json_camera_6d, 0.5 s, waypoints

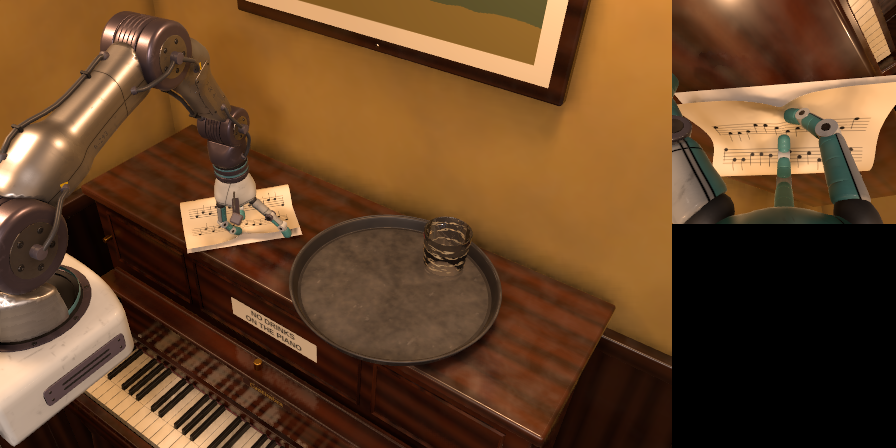R -174 6 1203, 3 73 68, -93 -23 28, 76, tips 0 -93 106, 6 4 122, -30 17 124. Camera 1892, 1 -78 -63
{"arm": {"position": [-0.174, 0.006, 1.203], "rotation": [-0.361, 0.642, -0.676, -0.932, -0.225, 0.284], "gripper": 0.076, "thumb": [0.000, -0.093, 0.106], "index": [0.006, 0.004, 0.122], "middle": [-0.030, 0.017, 0.124]}}

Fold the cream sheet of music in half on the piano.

{"arm": {"position": [-0.174, 0.006, 1.204], "rotation": [-0.361, 0.642, -0.677, -0.932, -0.225, 0.284], "gripper": 0.087, "thumb": [0.000, -0.094, 0.105], "index": [0.007, 0.004, 0.123], "middle": [-0.044, 0.025, 0.123]}}
